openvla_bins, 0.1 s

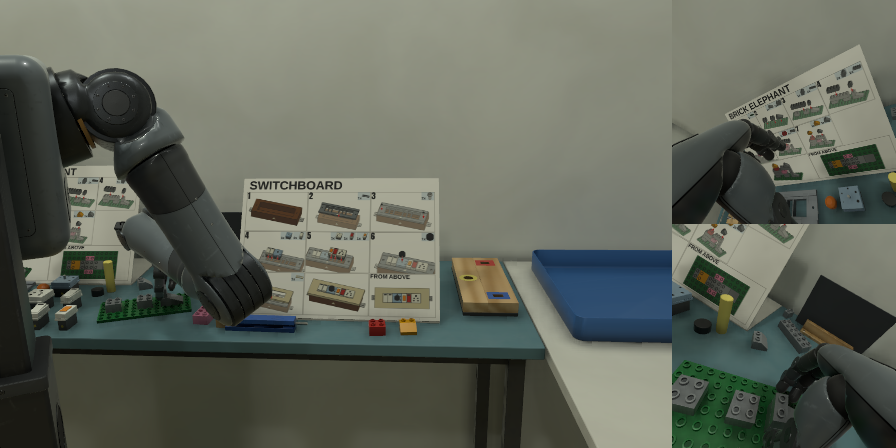R -374 138 1325, -17 95 26, -1 -26 96, 43, tips 17 17 123, 26 77 125, 6 76 125, -13 41 66. L -648 -97 1303, 3 96 27, 38 24 -89, 96, tips 17 13 122, 29 -106 123, 6 -107 125, -18 -107 121. Base. Camera 1286, -3 -96 -27

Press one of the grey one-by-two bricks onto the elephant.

128 125 127 128 130 122 114 128 128 128 128 128 128 128 128 128 128 128 128 128 128 128 128 128 128 255 128 128 128 128 128 128 128 128 128 128 128 128 128 128 128
